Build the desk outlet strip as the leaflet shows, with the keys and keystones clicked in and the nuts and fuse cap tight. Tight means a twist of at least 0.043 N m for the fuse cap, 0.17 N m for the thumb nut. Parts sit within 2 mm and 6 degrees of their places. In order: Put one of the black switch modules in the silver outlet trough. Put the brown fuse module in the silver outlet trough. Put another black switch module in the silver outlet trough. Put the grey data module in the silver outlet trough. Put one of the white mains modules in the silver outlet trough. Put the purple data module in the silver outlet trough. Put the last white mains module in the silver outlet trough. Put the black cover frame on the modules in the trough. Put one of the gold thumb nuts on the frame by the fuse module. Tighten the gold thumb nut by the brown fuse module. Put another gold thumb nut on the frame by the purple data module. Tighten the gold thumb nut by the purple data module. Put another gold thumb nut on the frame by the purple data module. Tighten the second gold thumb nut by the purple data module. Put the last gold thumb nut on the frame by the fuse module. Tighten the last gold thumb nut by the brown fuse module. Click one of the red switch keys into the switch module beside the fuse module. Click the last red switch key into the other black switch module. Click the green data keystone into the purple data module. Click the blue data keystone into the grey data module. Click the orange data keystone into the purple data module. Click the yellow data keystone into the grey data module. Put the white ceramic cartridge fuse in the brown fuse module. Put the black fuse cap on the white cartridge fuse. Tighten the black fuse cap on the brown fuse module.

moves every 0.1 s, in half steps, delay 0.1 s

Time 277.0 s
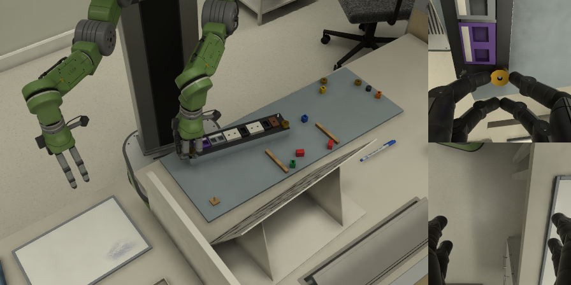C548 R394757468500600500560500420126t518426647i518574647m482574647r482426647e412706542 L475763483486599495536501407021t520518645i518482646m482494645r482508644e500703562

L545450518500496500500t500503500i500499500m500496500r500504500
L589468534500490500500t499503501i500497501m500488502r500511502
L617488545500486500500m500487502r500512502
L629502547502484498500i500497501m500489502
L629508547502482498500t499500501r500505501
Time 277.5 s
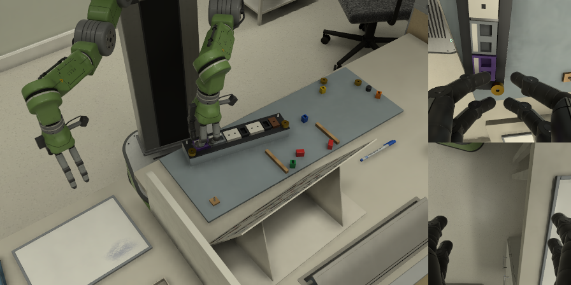C548 R394757468500600500560500420126t518426647i518574647m482574647r482426647e412706542 L493754490486599493542500409025t519521646i518480646m482483646r482517645e508702572

L629508547502478498500r500503501
L628508549500476498500t500500501m500498500
L628508549500476498500
L625506553500476500500
L627508557502474500500
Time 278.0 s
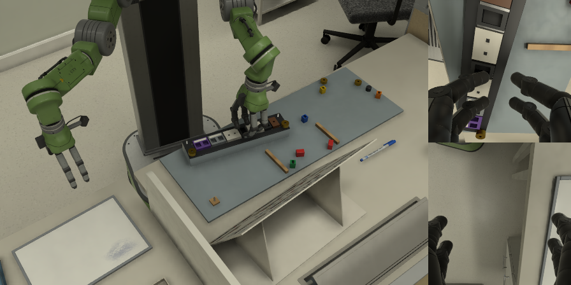C548 R394757468500600500559500420126t518426647i518574647m482574647r482426647e412706542 L526756501488599491559500419026t519521647i518479647m482479646r482521647e515704582

L624508561502472498500
L623508565500472498500
L620508570500472498500
L617508573500472498500
L614506577502472498500
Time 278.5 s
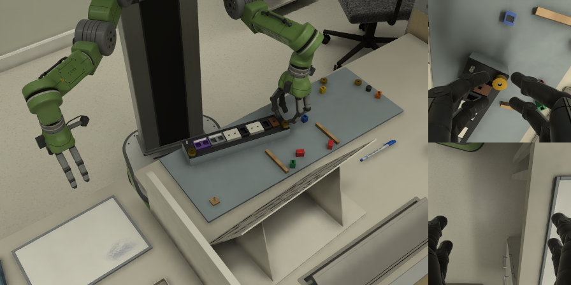C548 R394757468500600500559500420126t518426647i518574647m482574647r482426647e412706542 L556758517490599489576501435026t519521647i518479647m482479646r482521647e520705588

L612506578502474498500
L609508582500474498500
L608508586500474498500
L607508590500476498500
L605506589502476498500
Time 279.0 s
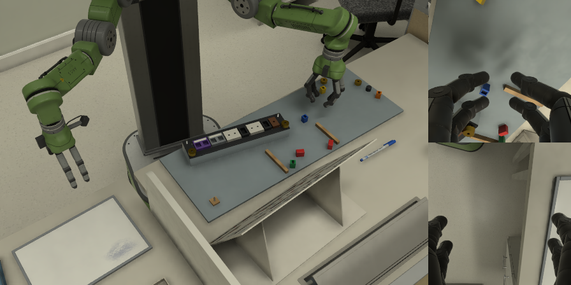C548 R394757468500600500559500420126t518426647i518574647m482574647r482426647e412706542 L584760538492599487589501454026t519521647i518479647m482478646r482521647e528706590

L603506589502478498500
L603508589500480498500
L601512588500482498500
L592516582500484498500
L563530557
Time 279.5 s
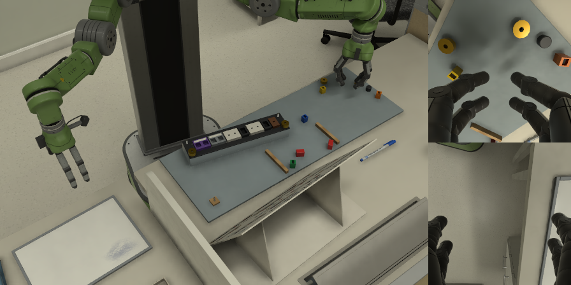C548 R394757468500600500559500420126t518426647i518574647m482574647r482426647e412706542 L610762560494599486596501471026t519521647i518479647m482478646r482521647e542705592

L532540530501494496500
L510530512
hold
L498500502
hold
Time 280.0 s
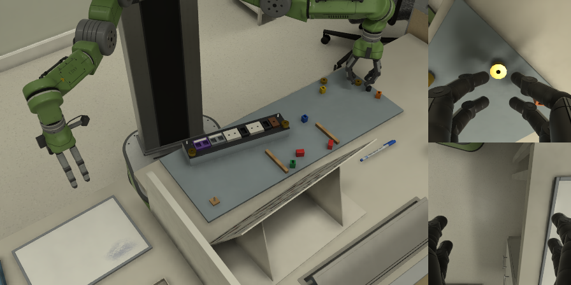C548 R394757468500600500559500420126t518426647i518574647m482574647r482426647e412706542 L617768566496599486597500474026t519521647i518479647m482478646r482521647e545707593

hold
hold
Re500490500 L498506500e500490498
L497514497502502500500e500494498
L496518499
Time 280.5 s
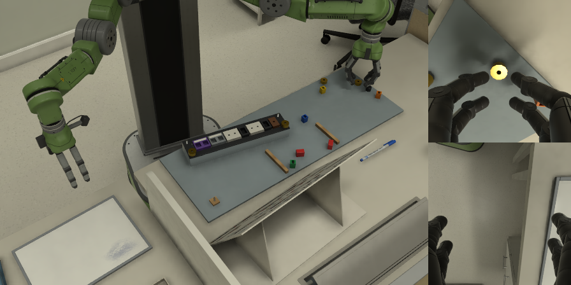C548 R394757468500600500560500420126t518426647i518574647m482574647r482426647e412704542 L617769565496599487596500474026t519521647i518479647m482478646r482521647e545706593

L496520501
L500512502
L500510502
hold
hold
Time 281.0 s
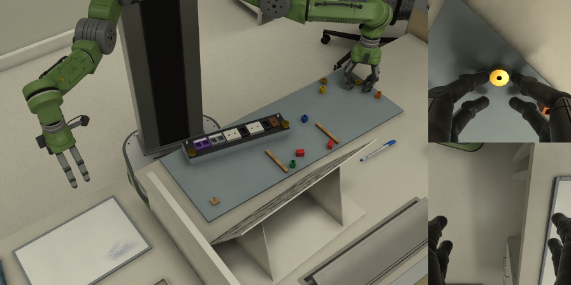C548 R394757468500600500560500420126t518426647i518574647m482574647r482426647e412705543 L617773565496599487596501473026t519521647i518479647m482478646r482521647e545708593

hold
Lt500495500i500505500m500505500r500495500
hold
Lt500495500i500505500r500495500
Lt500498499i500503499r500498499
Lt500494497i500510496m500507497r500493497
Lt500489496i500516494m500512495r500487495
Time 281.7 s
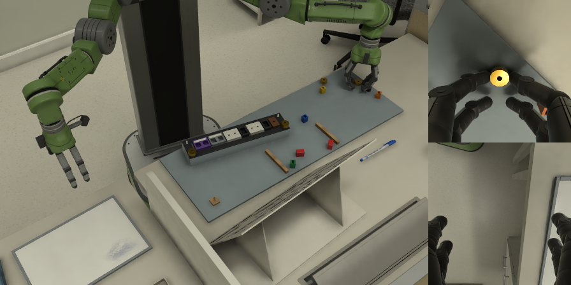C548 R394757468500600500559500420126t518426647i518574647m482574647r482426647e412705543 L617773565496599487596501473021t519518647i518481647m482483646r482516646e545708593

L500500500t500488495i500517493m500514494r500486494
Lt500487495i500517493r500490496
Li500518493m500506498
Lt500492498i500513496m500500501r500500501
Lt500495499i500508498m500496502r500504502
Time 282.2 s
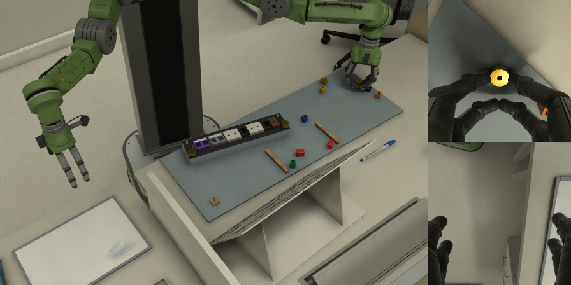C548 R394757468500600500560500420126t518426647i518574647m482574647r482426647e412705543 L617773565496599487596501473018t519517646i518482646m482493642r482506642e545708593

hold
L498500502
L498490502t500494498i500509497
L496472499
L486448489498502500500
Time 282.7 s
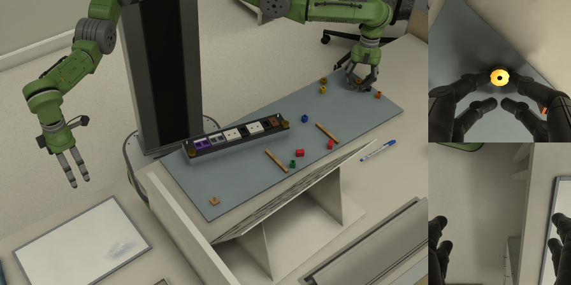C548 R394757468500600500560500420126t518426647i518574647m482574647r482426647e412705542 L617771565496599487596501473019t519517647i518482647m482490644r482510644e545707593

L470428471498506500500
L451428452500508500500t500493498i500510497m500501500r500499500
L435446434502508500500t500492497i500512496m500502499r500498499
L423468421500510502500t500491496i500513495m500504498r500496498
L417484414500510502500t500490496i500515495m500505498r500495498
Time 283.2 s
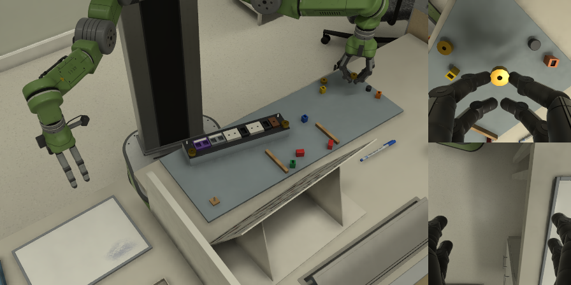C548 R394757468500600500559500420126t518426647i518574647m482574647r482426647e412705543 L604757552496599487595499467019t519517647i518482647m482491643r482508643e536703590

L417494414500512502500t500489496i500517494m500506498r500494498
L416498416500512502500t500488496i500518493m500506498r500494498
L416498416500512502500t500488495
L414500417500512502500
L412500419498514502500t500489496i500516494m500504499r500496499
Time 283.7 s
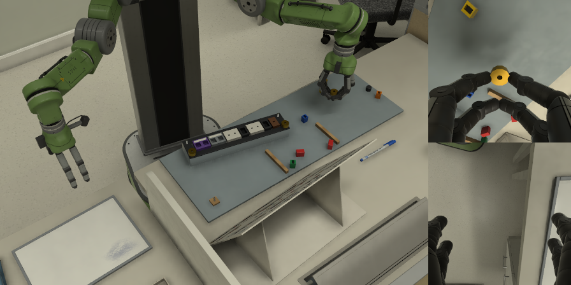C548 R394757468500600500560500420126t518426647i518574647m482574647r482426647e412705543 L583756530495599488591500458018t519516646i518483647m482493643r482506643e528702586

L408500424498514502500t500490496m500503499r500497499
L405498429498514502500i500515494
L402498435500514502500i500514495m500502499r500498499
L399500438500514502500t500491497m500501499r500499499
L396500444500514502500i500513495
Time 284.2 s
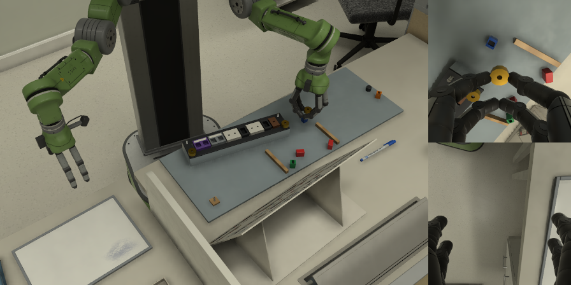C548 R394757468500600500559500420126t518426647i518574647m482574647r482426647e412705543 L561756513493599489585500448018t519516647i518482647m482493643r482506643e523702584

L394498452498514502500
L390498459498514502500
L389498465500514502500
L386498470500514502500
L386500476500512502500
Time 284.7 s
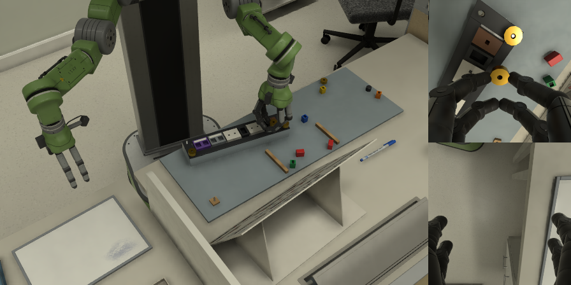C548 R394757468500600500559500420126t518426647i518574647m482574647r482426647e412705543 L530756500492599490578500437018t519517647i518483646m482493643r482507643e515702581

L385500484500512502500
L384500488500512502500
L383498490500512502500
L383498490500512502500
L383498490500510502500
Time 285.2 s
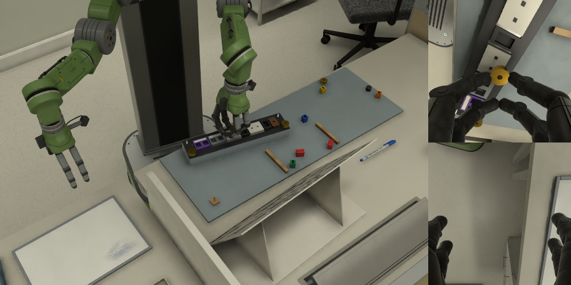C548 R394757468500600500559500420126t518426647i518574647m482574647r482426647e412705543 L503756497491599491572500430018t519517647i518483646m482493643r482507643e510701580

L383498490500508502500
L383500490500508502500
L401504492500508502500
L426512494
L455514498
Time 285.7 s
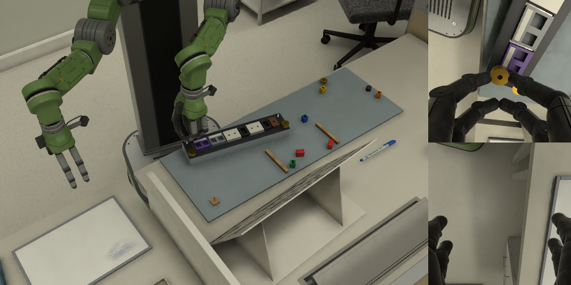C548 R394758468500600500560500420126t518426647i518574647m482574647r482426647e412705543 L474758493490599492566500425018t519517647i518483646m482493643r482507643e501700573

L484508500498502502500
L500500502i500512496m500501500r500499500
Lt500494498i500508498m500497502r500503502
Lt500495498i500506498m500495502r500505502
L500500502500500502500
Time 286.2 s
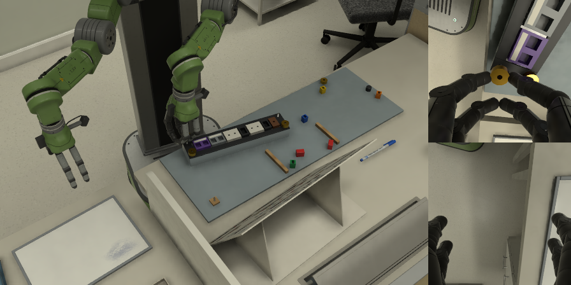C548 R394757468500600500560500420126t518426647i518574647m482574647r482426647e412705543 L471759493489599491565500424019t519517647i518482647m482492644r482508644e500701573

L500502500497500503500
L502506500i500508498m500499500r500501500
L503508503i500509497m500501499r500499499
L502510502498500500500
L500510502t500494498
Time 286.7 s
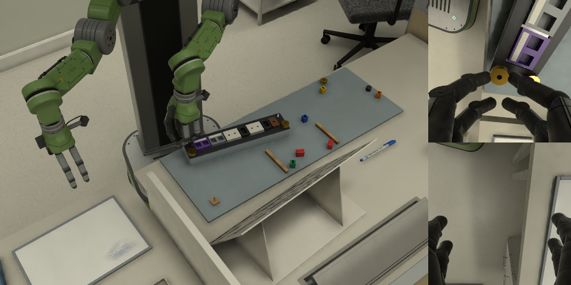C548 R394757468500600500559500420126t518426647i518574647m482574647r482426647e412705543 L471760493488599490565500424019t519517647i518482647m482489644r482511644e501702573

L500510502
L502508502
L502506502
hold
L502500502
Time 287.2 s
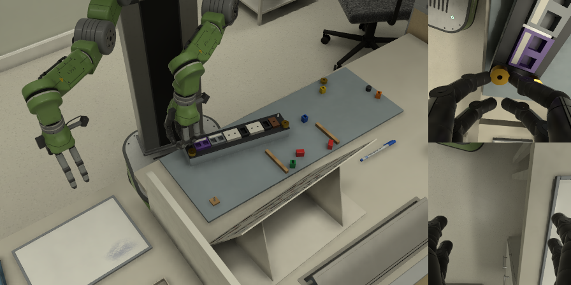C548 R394757468500600500559500420126t518426647i518574647m482574647r482426647e412705543 L471763493488599489565499424018t519517647i518483646m482489644r482510644e501703574

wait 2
L500502508502532498500
L499502512505566497500
L500502516503598497500t500493497i500509497m500502500r500498500
L501502521500614498500t500492497i500511496m500503499r500497499
L503502521500624500500t500490496i500514495m500505498r500495498
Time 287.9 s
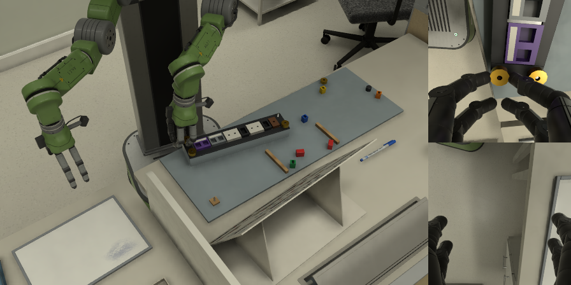C548 R394758468500600500559500420126t518426647i518574647m482574647r482426647e412705543 L470763495487599497521500402019t519517646i518482647m482490644r482509644e500703571

L508500520500628500500t500489496i500516494m500506497r500494497
L513500517500628500500i500517494m500506498r500494498
L515500516500624500500t500491497i500513496m500504499r500496499
L514500511500604500500t500497499i500505499m500501500r500499500
L513500507500582498500t500501500i500499500m500499500r500501500
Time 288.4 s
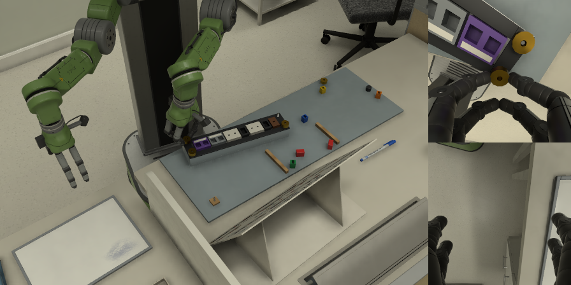C548 R394757468500600500560500420126t518426647i518574647m482574647r482426647e412705543 L472763500491599511423500436018t518517647i518482646m482493643r482506643e499705567

L506500501500524498500t500501500i500498500m500498500r500502500
L497500495500452500500t500502500i500498500m500497500r500503500
L492500492500398500500
L492500492500380500500
L492498490500376500500m500496501r500505501
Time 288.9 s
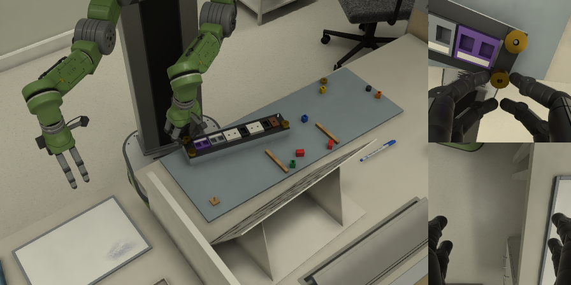C548 R394758468500600500560500420126t518426647i518574647m482574647r482426647e412705543 L472763499490599510431501427023t518519647i518480647m482490643r482509643e499708567

L495498487500374502500i500501500m500494502r500507502
L499498485500374500500m500494503
L504498484498374500500t500499500m500495503r500505503
L507498487498376500500i500502500r500503502
L510500490500380500500t500494498i500508497m500505498r500496499
